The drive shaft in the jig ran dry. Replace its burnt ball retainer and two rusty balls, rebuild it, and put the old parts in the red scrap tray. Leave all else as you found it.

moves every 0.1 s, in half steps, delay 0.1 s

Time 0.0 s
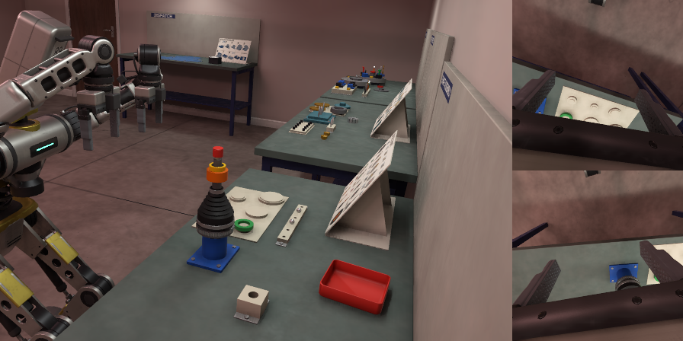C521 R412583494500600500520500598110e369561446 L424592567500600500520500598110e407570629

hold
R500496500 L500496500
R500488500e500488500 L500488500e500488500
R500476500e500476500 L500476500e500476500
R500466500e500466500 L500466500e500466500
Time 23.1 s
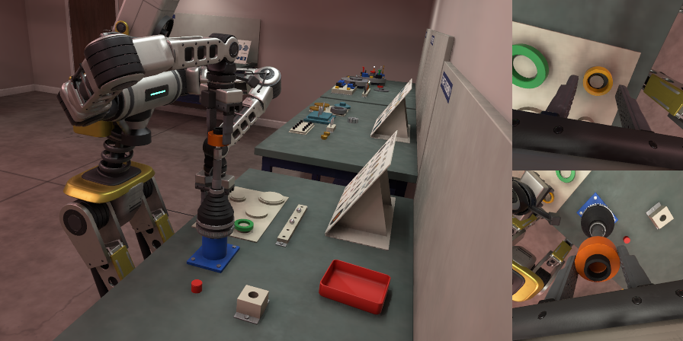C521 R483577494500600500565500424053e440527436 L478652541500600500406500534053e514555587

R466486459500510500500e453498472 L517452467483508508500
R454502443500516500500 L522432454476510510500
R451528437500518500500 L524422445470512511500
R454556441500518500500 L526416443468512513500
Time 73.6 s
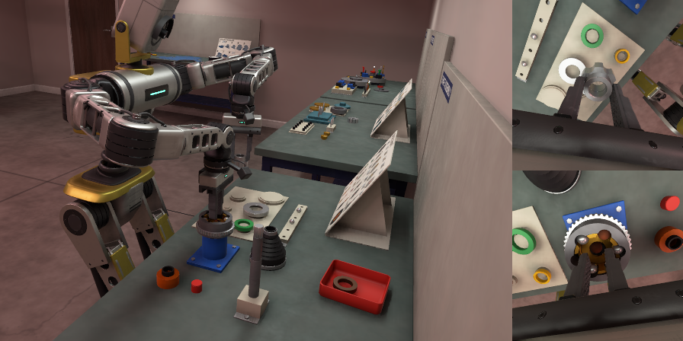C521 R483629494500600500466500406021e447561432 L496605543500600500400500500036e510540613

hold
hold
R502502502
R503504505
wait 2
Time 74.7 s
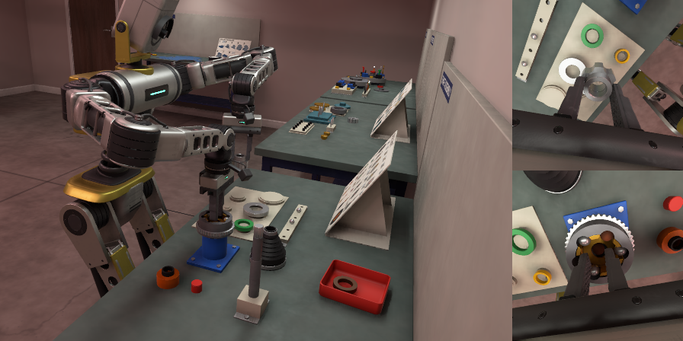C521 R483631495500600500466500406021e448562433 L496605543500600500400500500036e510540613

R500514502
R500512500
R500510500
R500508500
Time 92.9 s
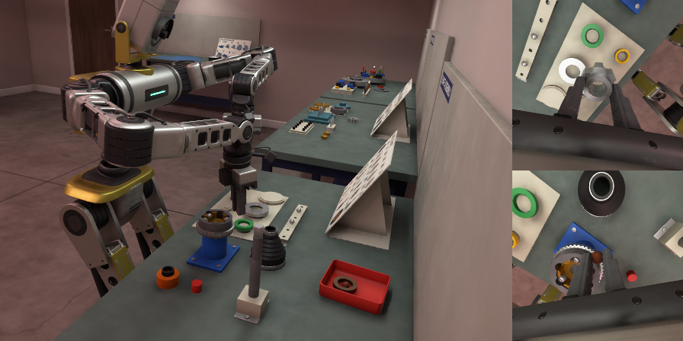C521 R500622487509599505548500412016e446561432 L496605543500600500400500500036e510540613

R598510463507532484500
R596518464504532483500
R594524462504532481500
R592526463504534481500
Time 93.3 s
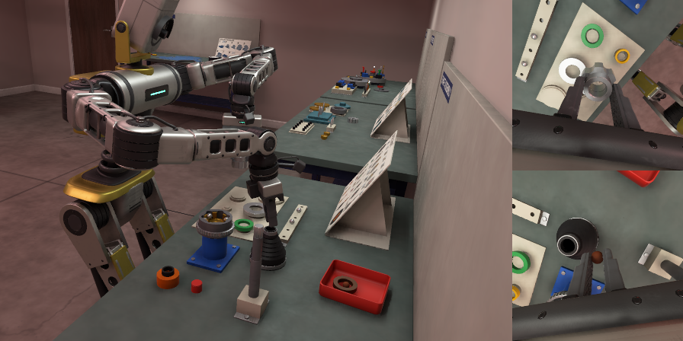C521 R521625479522597506525500403016e450563434 L496605543500600500400500500036e510540613

R589528465502534481500
R585530466502532481500
R581534467499532480500
R573536469497532480500
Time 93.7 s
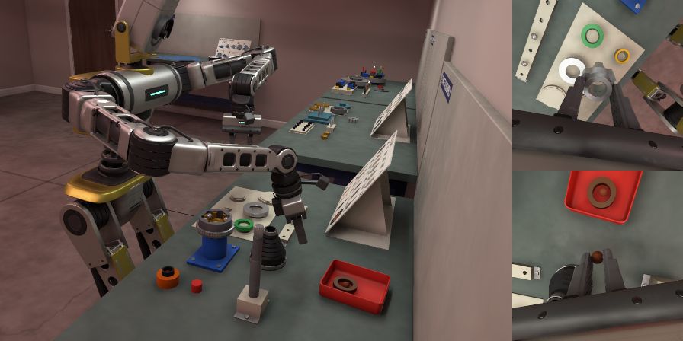C521 R540631471536593500500500400016e455568440 L496605543500600500400500500036e510540612

R565538471498532482500
R558538474498532482500
R547538479496532481500
R537536483494532481500
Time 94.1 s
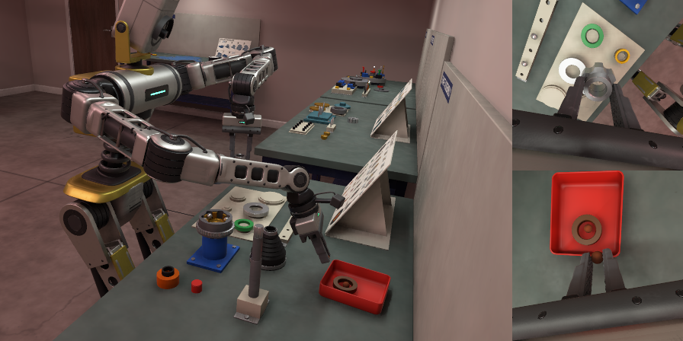C521 R554640465546588489476500403016e461574448 L496605542500600500400500500036e510540612

R524534488494528485500
R513532495495522489500
R503538497496512493500
R500544500499504496500
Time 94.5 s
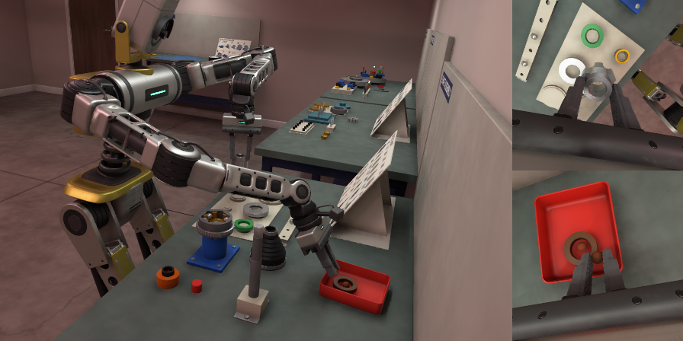C521 R558647462551582476459500409016e464579455 L496605542500600500400500500036e510540612

R500534502
R500518502
hold
hold
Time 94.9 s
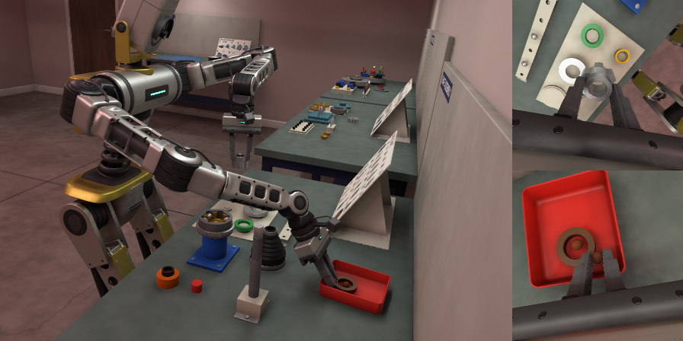C521 R558653462552582476458500409016e464583458 L496605543500600500400500500036e510540613

R500500500
hold
R500500500500500500510
hold
hold
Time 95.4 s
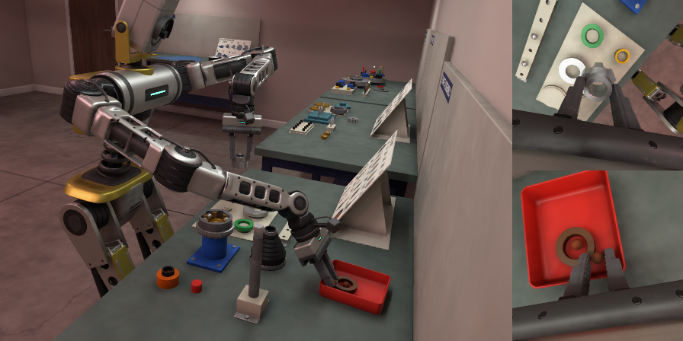C521 R558653462552582476458500409026e464583458 L496605542500600500400500500036e510540613

hold
L499498496
L493500477
R500496500 L487502454
R500476498 L482502430
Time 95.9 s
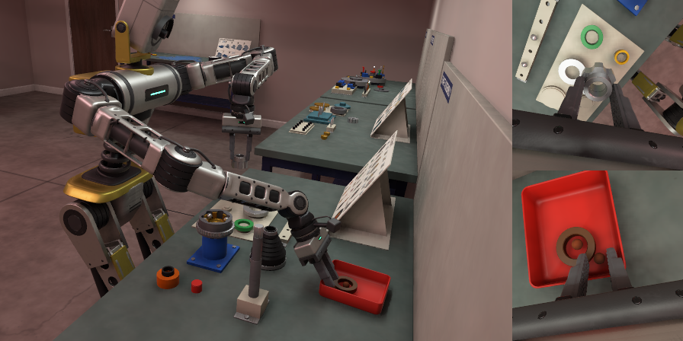C521 R558653462552582476458500409026e464583458 L495605541500600500400500500036e511540610

R500454498500500500530 L479502417
R498448500501492504500 L475506409
R494456501502482508500 L475508407
R487460499505474511500e489468470 L476510405e484500405
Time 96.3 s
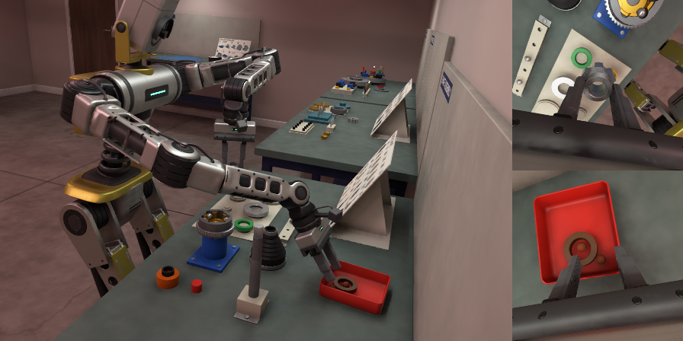C521 R558646462552582477460500408056e464579454 L491606523500600501400500500036e512540591

R481460498505468513500 L477514407
R472458496503466514500 L478520411
R464456494503466514500 L480530421
R458452489501466514500 L487540442
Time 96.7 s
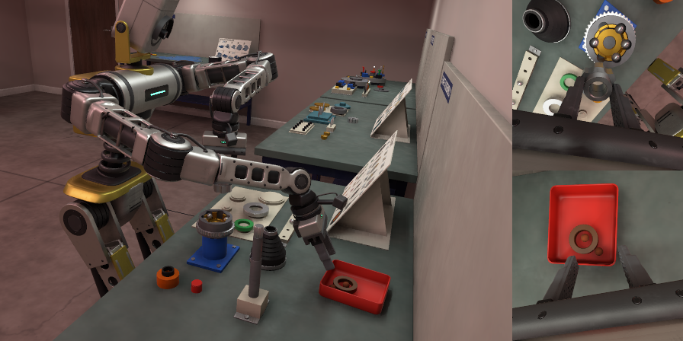C521 R554637462548587491482500402056e460573447 L485610503500600501400500500036e508542571

R454452486501466514500 L492546465
R451452484499466515500 L496544484
R447452481499466515500 L499534496
R444450480497466515500 L500518500
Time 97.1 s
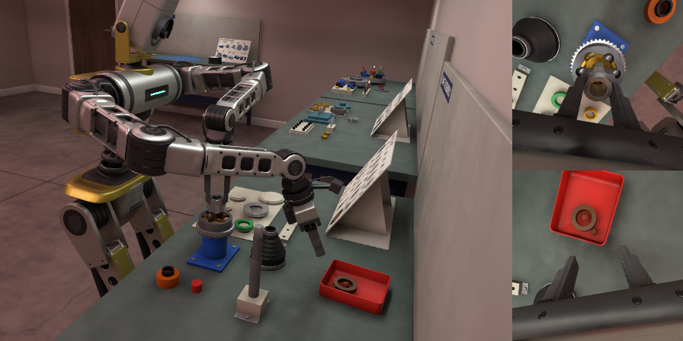C521 R544626459539592503507500400056e454567438 L483619494500600500400500500036e505548561

R443450476497466515500
R443454476497466515500
R445456474495466515500
R447458473493466514500
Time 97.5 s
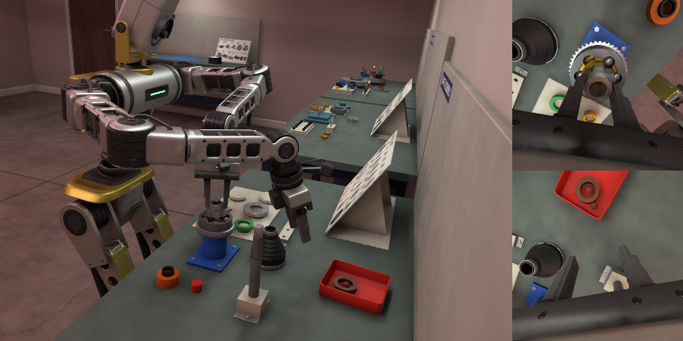C521 R532616455528596510533500405056e446562432 L483622494500600500400500500036e505550561

R447460473493466514500
R449466475493468514500
R453474476492468512500
R458480477492466512500
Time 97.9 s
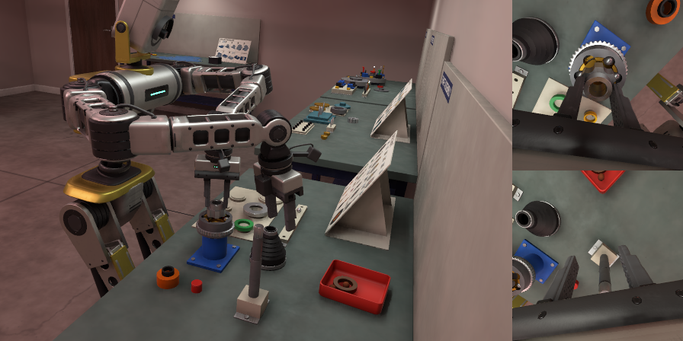C521 R520607449516598510556500417056e441557428 L483622494500600500400500500036e505550561

R462484478490466510500
R469492480490466510500
R476500483490468510500
R483508488490470509500
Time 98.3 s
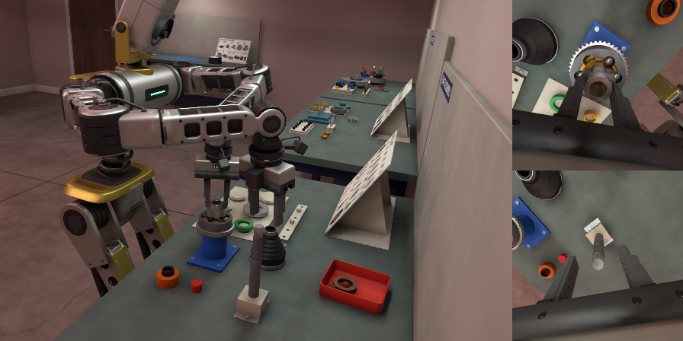C521 R512603444506600506575500434056e438555427 L483622494500600500400500500036e505550561

R488514492489472507500
R495522497493482504500
R498526498
R500518500500498500500
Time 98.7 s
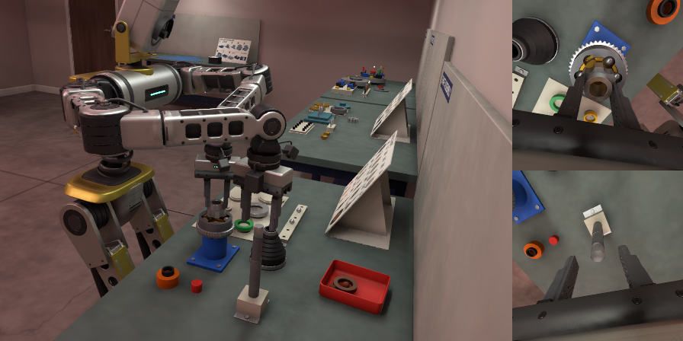C521 R509606442500600500586500450056e439555427 L483622494500600500400500500036e505550561

R500506500
hold
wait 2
L498500502
L499504504
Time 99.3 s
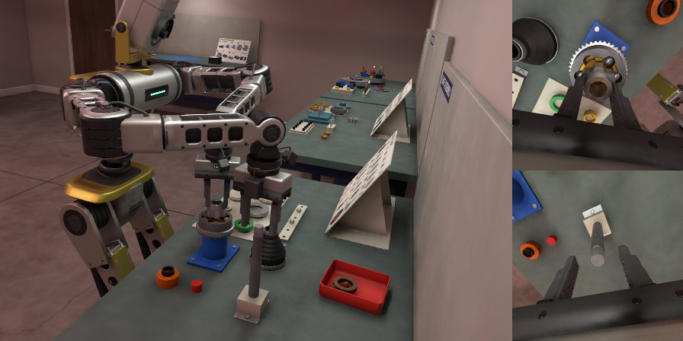C521 R509609442500600500587500451056e439556427 L483622494500600500400500500036e505550561

L498510502
L498516500
L500512500
hold
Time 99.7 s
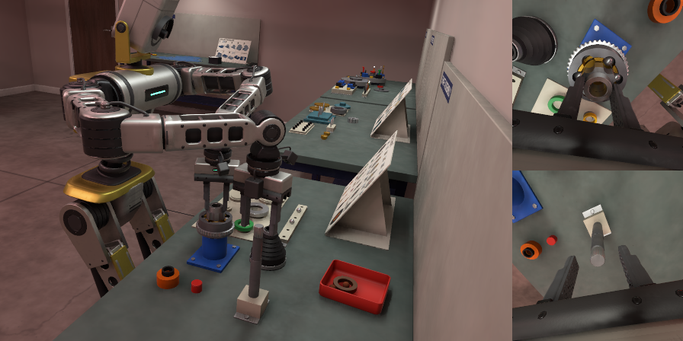C521 R509609442500600500587500450056e439556427 L483625495500600500400500500036e505551561

L500498500
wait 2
L500502500
L500506500
L500512498
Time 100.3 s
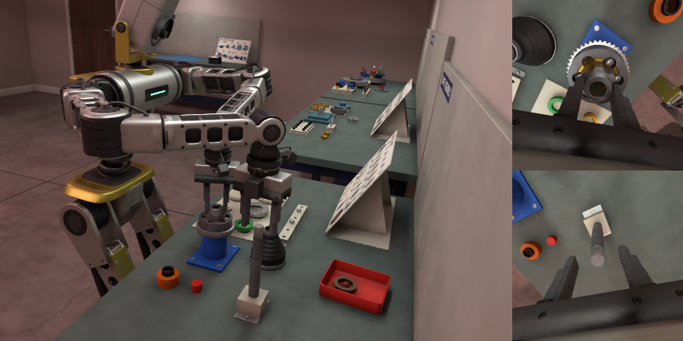C521 R509609442500600500587500450056e439556427 L483625495500600500400500500036e505551561

L500514498
L500516500
L500514500
L500508500
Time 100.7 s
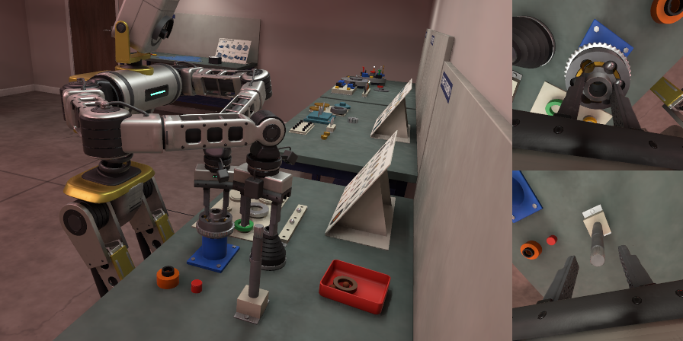C521 R509609442500600500587500450056e439556427 L483629495500600500400500500036e505553560

hold
hold
L500502500500500500514
L500502500500500500508
hold
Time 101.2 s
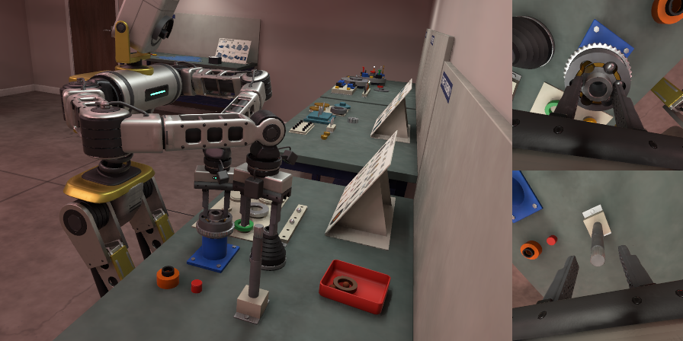C521 R509609442500600500587500450056e439556427 L483629495500600500400500500050e505554560

L500502502
hold
L500500502
L500490502500500500497
L500470500500500500507
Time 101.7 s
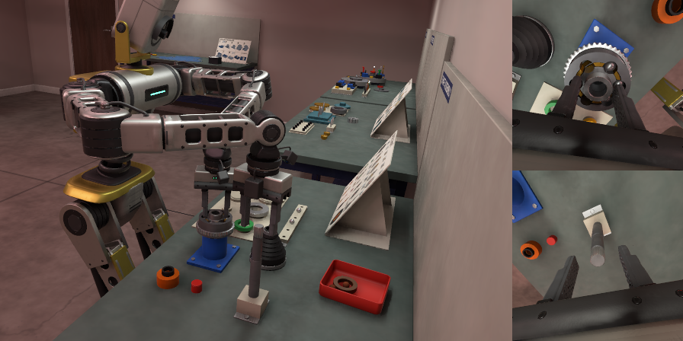C521 R509609442500600500587500450056e439556427 L483629495500600500400500500041e505554560

L508460506500504500500
L525466521500510500500
L545480537500512500500
L563494553500512500500
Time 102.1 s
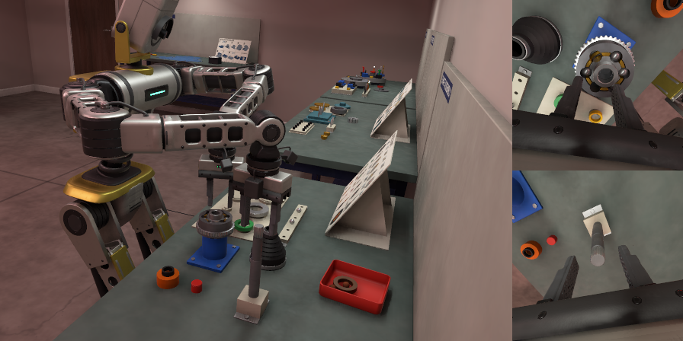C521 R509609442500600500587500450056e439556427 L486622498500600500400500504041e506550564

L574506563500512500500
L577514567500512500500
L574520565502510500500
L574522561502510500500
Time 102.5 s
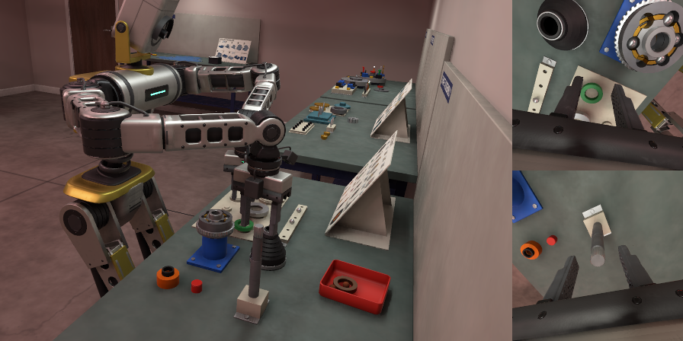C521 R509609442500600500587500450056e439556427 L502624511500600499401500513041e512550579

L572526562500510500500
L574528563500508500500
L574530563500508500500
L572532562500508500500e501512549
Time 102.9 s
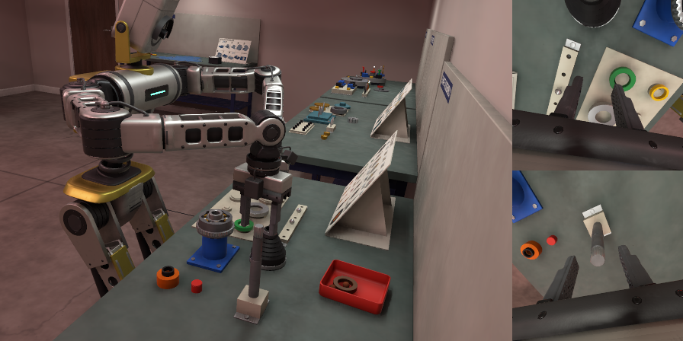C521 R509609442500600500587500450056e439556427 L519629525500600500402500520041e514554593

L569536560500510500500
L569540558502512500500
L561546552502512500500
L548548540500512498500
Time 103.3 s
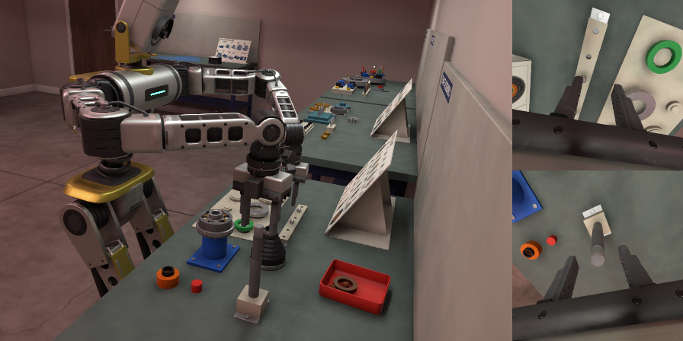C521 R509609442500600500587500450056e439556427 L534638538500600500404500528041e514558602

L529546526500510498500
L513540511500506500500
L502526502
L500512500
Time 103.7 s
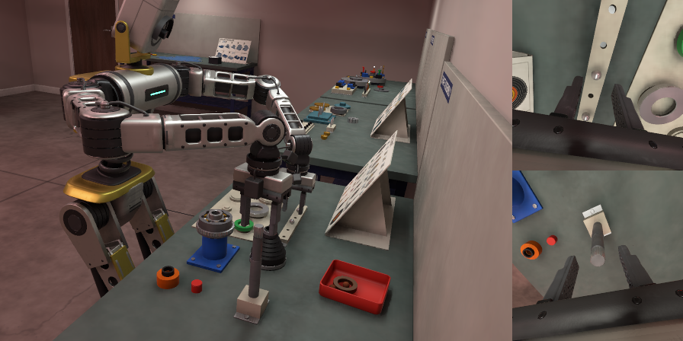C521 R509609442500600500587500450056e439556427 L539647542499600500406499534041e514563604

hold
L500500500
hold
L502508500
L504522499
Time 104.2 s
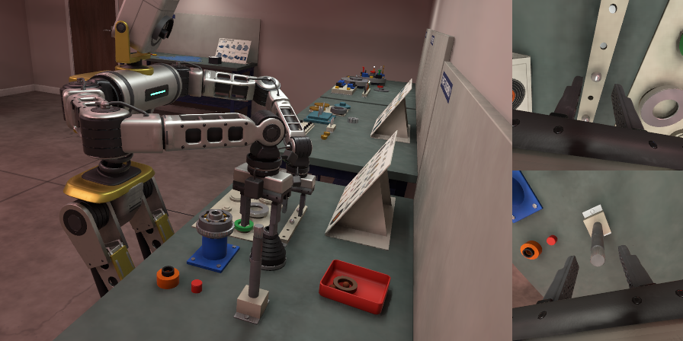C521 R509609442500600500587500450056e439556427 L539648542500600500406500534041e514564604

L504530499
L502530500
L500520500
L500510500
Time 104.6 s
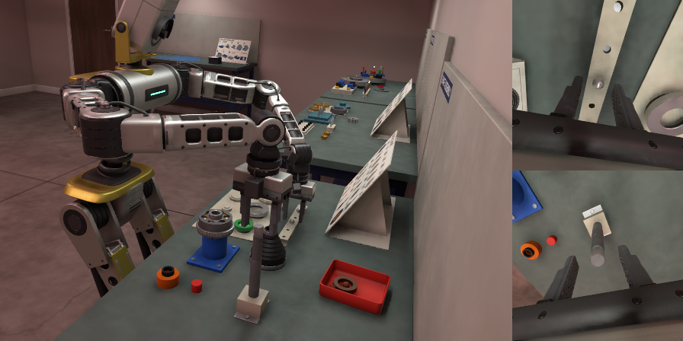C521 R509609442500600500587500450056e439556427 L540654542500600500406500534041e514567602

hold
L500500500
L500498500500500500472
hold
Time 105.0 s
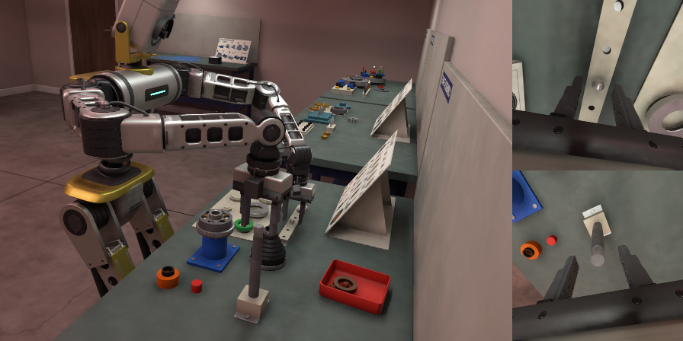C521 R509609442500600500587500450056e439556427 L540655542500600500406500534038e514568602

L500500500
hold
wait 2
L500484500
L500470500
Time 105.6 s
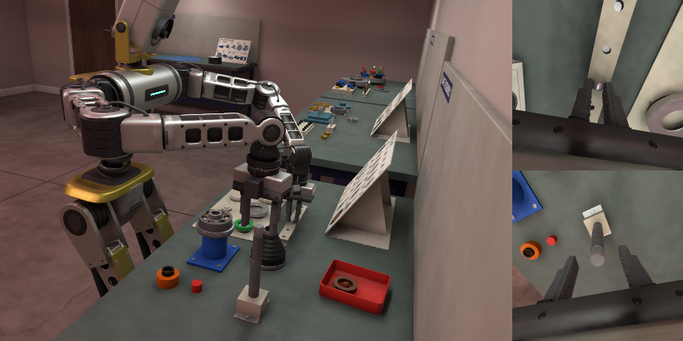C521 R509609442500600500587500450056e439556427 L540654542500600500406500534016e514568602

L500464500
L500470500
L500482500
L498494500
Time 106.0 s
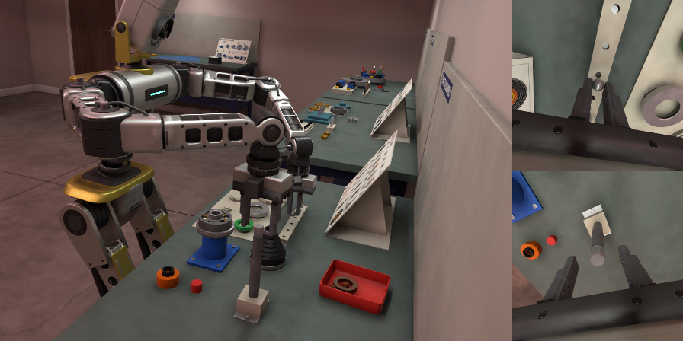C521 R509609442500600500587500450056e439556427 L540647542500600500406500534016e514564603

hold
hold
L483488488
L463474472
L445462457e503470479
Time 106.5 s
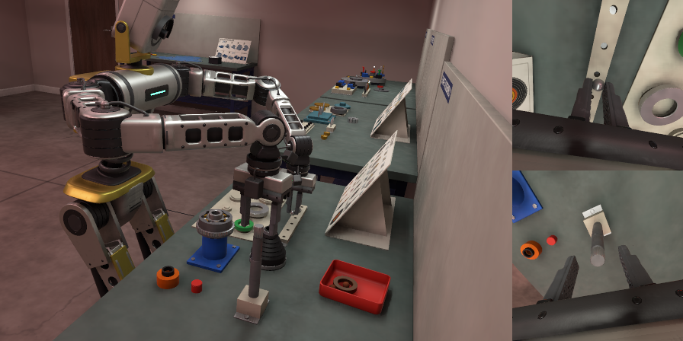C521 R509609442500600500587500450056e439556427 L538646541500600500406500533016e514563603

L435458449
L430454444
L428454445
L428454445
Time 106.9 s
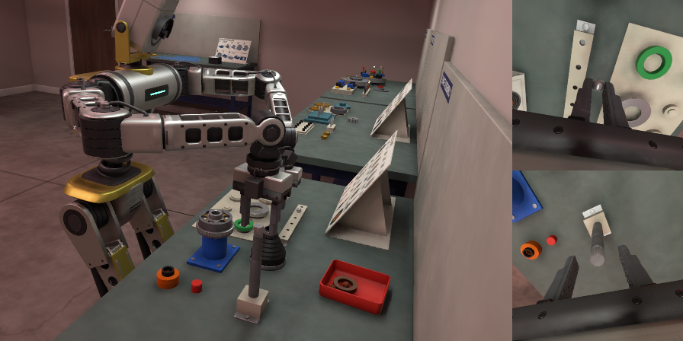C521 R509609442500600500587500450056e439556427 L525637531500600500406500534016e514557598

L428454445
L426456447
L426458447
L426460447
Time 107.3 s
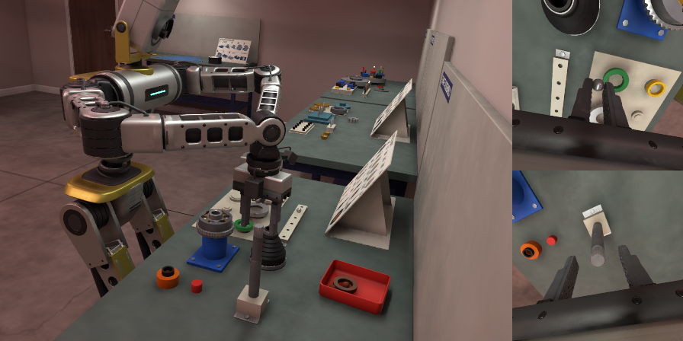C521 R509609442500600500587500450056e439556427 L509627519500600500406500534016e514552588

L426462445
L428472447
L438482453
L453500466
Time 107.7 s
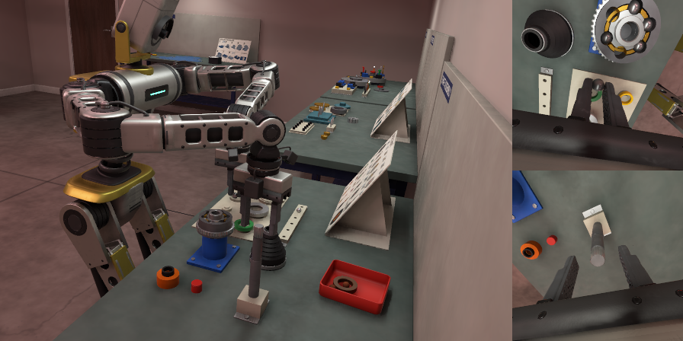C521 R509609442500600500587500450056e439556427 L493619508500600500406500534016e511548576

L470518478
L487530489
L497532495
L500522500
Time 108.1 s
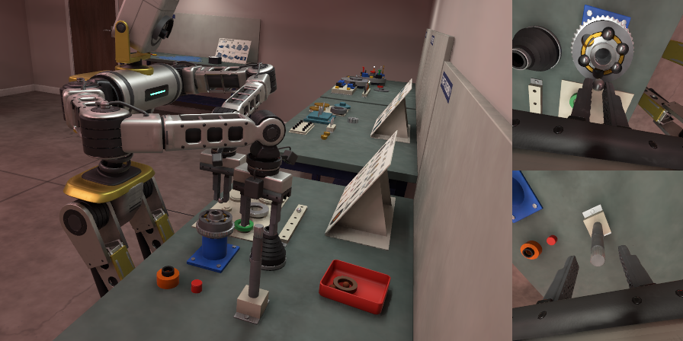C521 R509609442500600500587500450056e439556427 L485622502500600500406500534016e508550568

hold
hold
hold
L500504498
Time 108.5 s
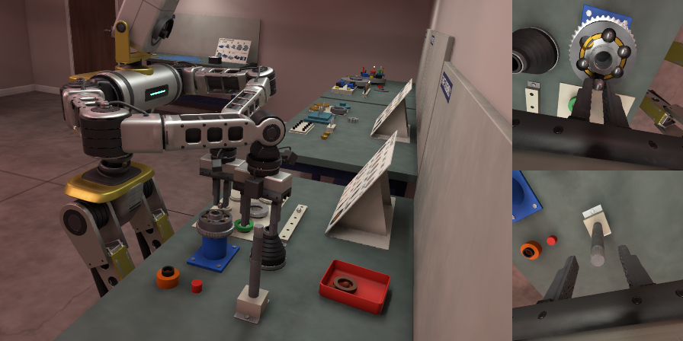C521 R509609442500600500587500450056e439556427 L485625502500600500406500534016e508552568

L500508498
L500514500
L500516500
L500514500
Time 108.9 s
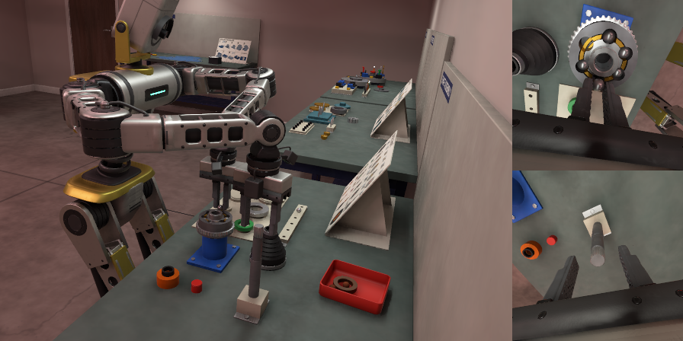C521 R509609442500600500587500450056e439556427 L485627502500600500406500534016e508553568

L500510498500500500515
L500504500500500500510
L500502500
hold
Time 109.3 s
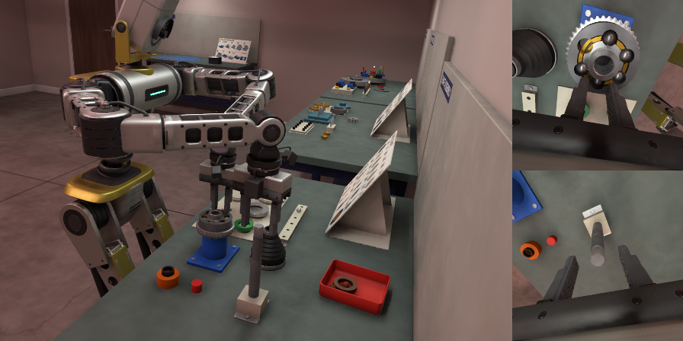C521 R509609442500600500587500450056e439556427 L485629502500600500406500534026e508554567

L500500500
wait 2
L500480500500498500514e498478500
L503462503500494500500e499470506
L513462513500484498500
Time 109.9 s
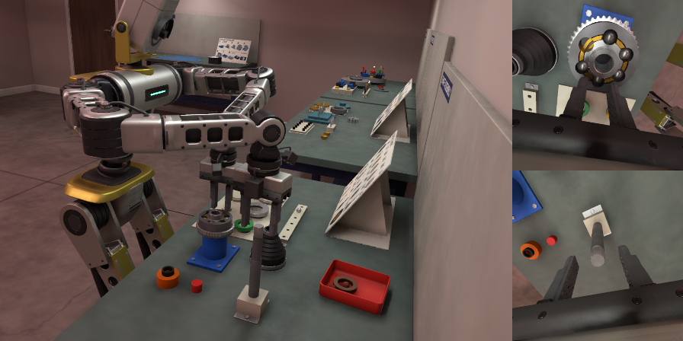C521 R509609442500600500587500450056e439556427 L486626502500600500405500532040e508552567

L527472527500472500500
L548486547500466500500
L564500563500464500500
L572510572500468500500
